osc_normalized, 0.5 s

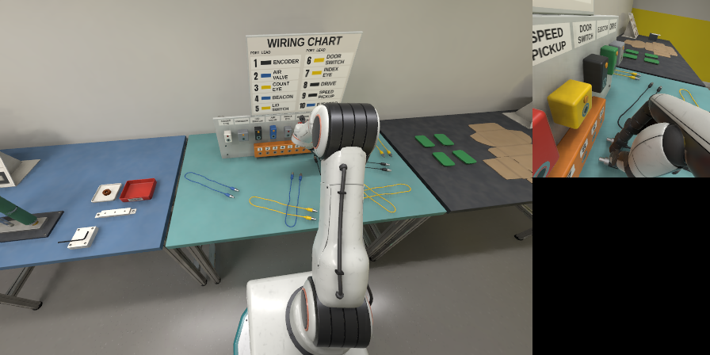R 741 -228 901, 42 -2 -91, -8 -100 -1, 0, tips 24 60 176, 31 73 178, 9 62 95, -14 58 85, -30 57 77. Base. Head -8 49. Camera 20 145 1594, 65 -9 -75, -14 -99 0

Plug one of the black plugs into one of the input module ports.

[-0.001, 0.005, 0.017, -0.006, 0.061, 0.006, 1.00, 0.000, 0.000, 0.000, 0.000, 0.000, 0.000, -0.002, 0.011, -0.031, -0.002, 0.009, -0.020, -0.003, 0.006, -0.019, 0.000, 0.000, 0.000, 0.000, 0.000]
